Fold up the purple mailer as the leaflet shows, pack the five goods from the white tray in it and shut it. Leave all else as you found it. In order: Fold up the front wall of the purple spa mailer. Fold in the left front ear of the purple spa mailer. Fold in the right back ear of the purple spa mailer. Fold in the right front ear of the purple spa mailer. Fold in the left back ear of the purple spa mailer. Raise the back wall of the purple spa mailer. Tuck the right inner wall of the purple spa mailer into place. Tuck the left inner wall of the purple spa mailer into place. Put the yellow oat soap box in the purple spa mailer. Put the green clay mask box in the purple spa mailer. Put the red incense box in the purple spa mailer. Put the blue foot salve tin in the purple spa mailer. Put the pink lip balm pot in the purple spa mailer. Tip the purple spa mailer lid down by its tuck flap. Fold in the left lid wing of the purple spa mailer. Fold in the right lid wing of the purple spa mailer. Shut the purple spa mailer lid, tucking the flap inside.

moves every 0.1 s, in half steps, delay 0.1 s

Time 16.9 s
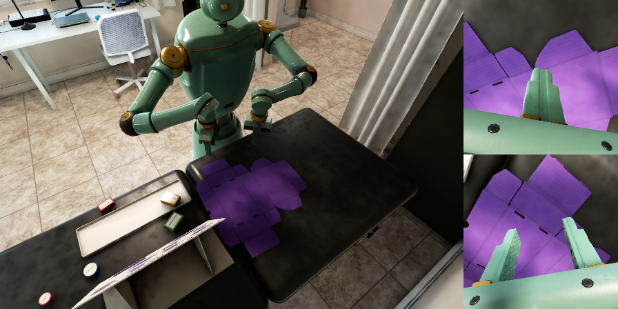C548 R475687424500600500520500598050e405651424 L520699441492599491597506478000e579648496

L464554391471548506500
L471564414470542504500
L483578448474534503500
L493562477482522502500
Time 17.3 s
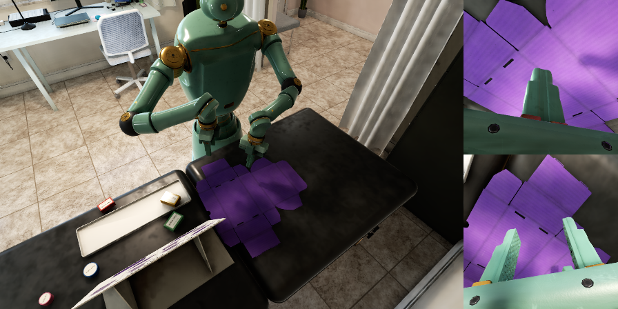C548 R475687424500600500520500598050e405651424 L513713420482596477584503446000e564660493

L498528492
L498504498496502499500
hold
L500500502
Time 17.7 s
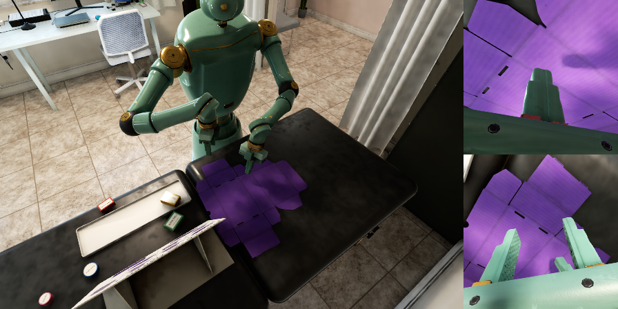C548 R475687424500600500520500598050e405651424 L512719418480594473580500440000e561665495

hold
hold
L500500502
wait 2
R500500500500496500500 L500502502
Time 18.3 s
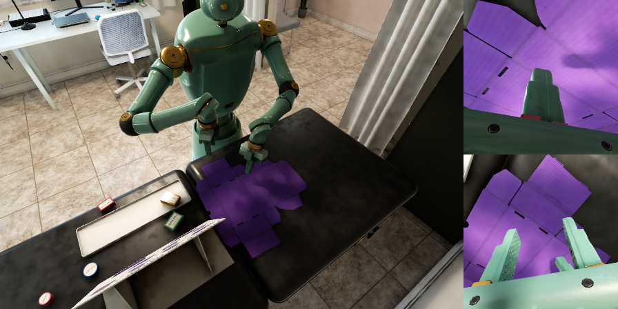C548 R475687424500600500520500598050e405651424 L512719418480594472580500440000e562665495

R506504489500480500500 L498526500
R511508477500464500500 L498550498
R512512471500456500500 L498550500
R514512470500454500500 L501536504
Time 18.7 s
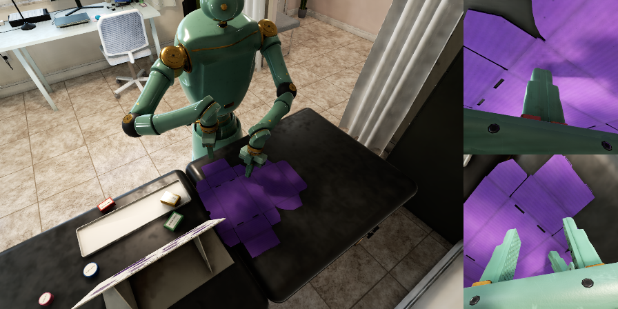C548 R476689420500600500501500600050e406653424 L512726418480594473580500440000e560667495

R515510472498454500500 L512518516
R514512470498454500500 L526518533
R514510470500454502500e518510496 L543518556
R515510472500454502500e517502492 L556518572504500499500
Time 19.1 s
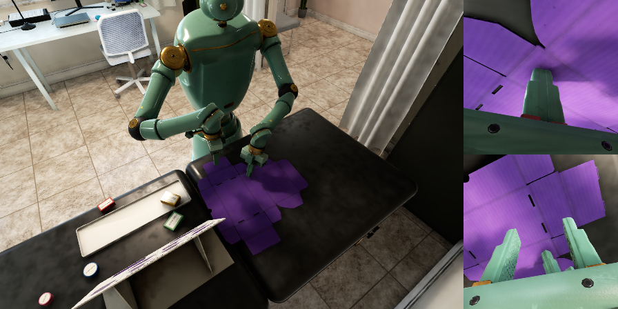C548 R479691414499600500466500594050e411658424 L514728422479593471580499440000e562670498

R516510472498454500500e518508496 L562518579
R514510470498454500500e518510498 L561518577
R514510470500454500500e518506498 L562518579
R515512472500454500500 L559518577
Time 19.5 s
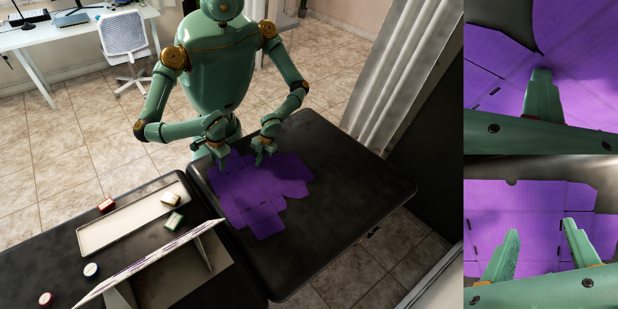C548 R483694408499600500435499576050e415659423 L526728437478593470580499440000e579673511

R515512474498454500500 L560518579
R513514475498454500500e518510500 L558518578
R511516477500454500500 L549518565
R511518477500454502500 L535516548
